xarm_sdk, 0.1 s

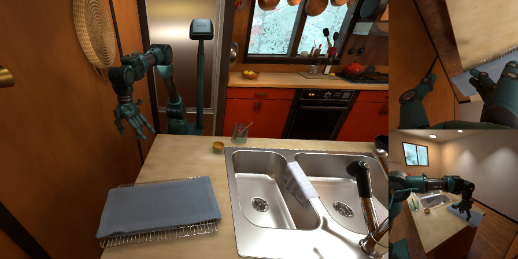R 570 -120 1129, 10 -2 -99, 25 97 1, 69, tips 0 -45 144, 35 101 130, 12 42 147, -12 43 147, -35 99 132. Camera 1212 213 1552, -85 -5 -52, -7 100 0
arm.set_servo_cartesian([569.7, -119.9, 1129.2, 179.5, 6.0, 165.5])
arm.set_gripper_position(467)
arm.move_thumb(0.0, -44.9, 144.3)
arm.move_index(34.5, 101.5, 130.2)
arm.move_middle(11.5, 42.4, 146.6)
arm.move_ring(-11.5, 42.9, 146.8)
arm.move_little(-34.5, 99.5, 132.0)

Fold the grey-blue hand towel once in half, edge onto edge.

finish()
